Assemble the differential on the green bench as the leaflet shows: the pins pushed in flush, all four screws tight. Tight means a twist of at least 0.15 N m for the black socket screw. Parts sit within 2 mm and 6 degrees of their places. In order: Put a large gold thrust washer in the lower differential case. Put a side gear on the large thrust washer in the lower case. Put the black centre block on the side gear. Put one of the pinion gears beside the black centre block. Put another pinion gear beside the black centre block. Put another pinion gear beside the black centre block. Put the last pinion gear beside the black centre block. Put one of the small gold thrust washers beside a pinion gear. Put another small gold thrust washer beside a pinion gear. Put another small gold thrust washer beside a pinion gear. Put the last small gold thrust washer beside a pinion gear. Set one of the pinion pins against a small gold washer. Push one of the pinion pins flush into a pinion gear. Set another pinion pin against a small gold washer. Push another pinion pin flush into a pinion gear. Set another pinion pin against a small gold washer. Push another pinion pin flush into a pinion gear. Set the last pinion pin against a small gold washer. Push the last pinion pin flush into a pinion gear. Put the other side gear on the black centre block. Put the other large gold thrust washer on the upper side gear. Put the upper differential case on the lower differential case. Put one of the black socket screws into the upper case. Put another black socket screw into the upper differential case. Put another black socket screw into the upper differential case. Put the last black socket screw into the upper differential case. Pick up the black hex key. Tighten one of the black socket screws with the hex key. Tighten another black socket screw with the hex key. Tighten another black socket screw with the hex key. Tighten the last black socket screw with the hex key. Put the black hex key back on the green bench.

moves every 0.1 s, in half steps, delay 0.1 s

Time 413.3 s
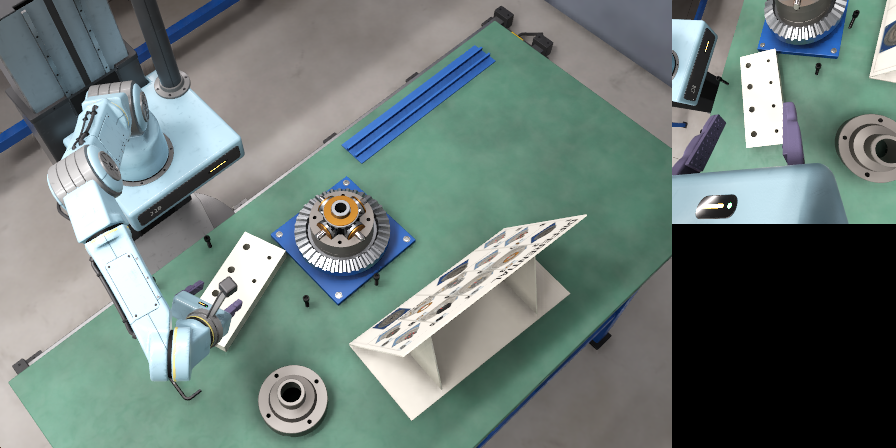C560 R439820391536561570589499454072e382768423

R504502494492486499500
R507502492490482499500
R511504491488480499500
R513504489486476499500
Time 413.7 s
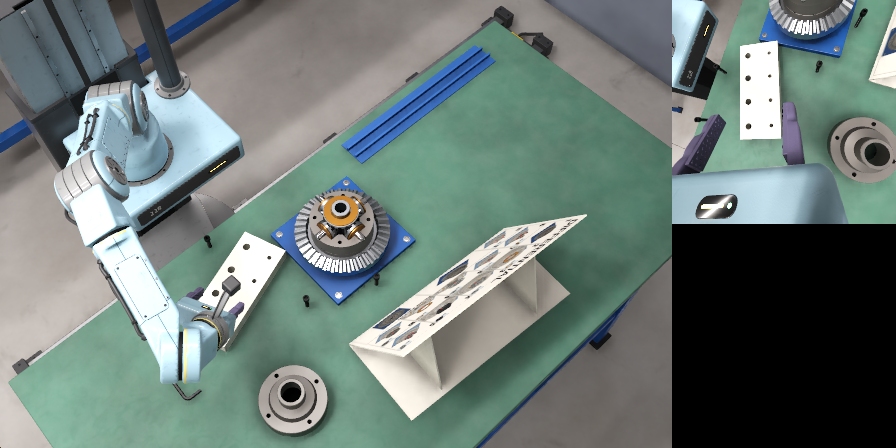C560 R440821390530565570593497463072e384770422

R511506487484474499500
R513506487484474499500
R513504489484474499497
R513506489484474499500
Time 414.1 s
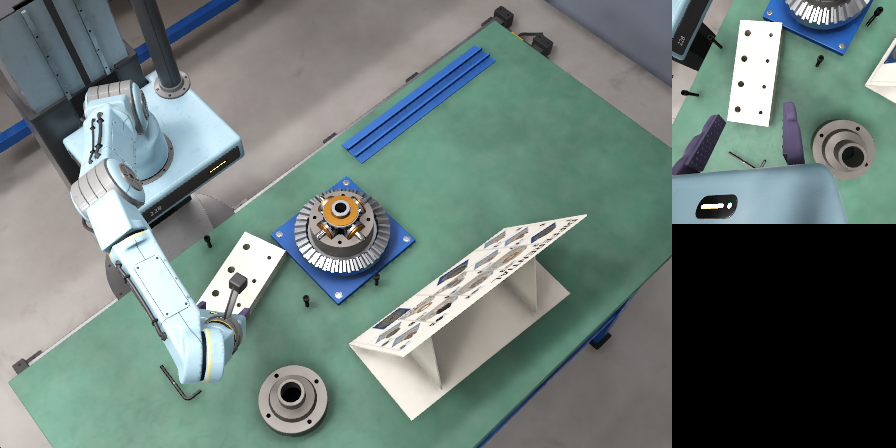C560 R443822386516574566599492485072e392775421

R511506487484472499500
R511506487484472499500
R511506487484474499500
R511504485484474499500
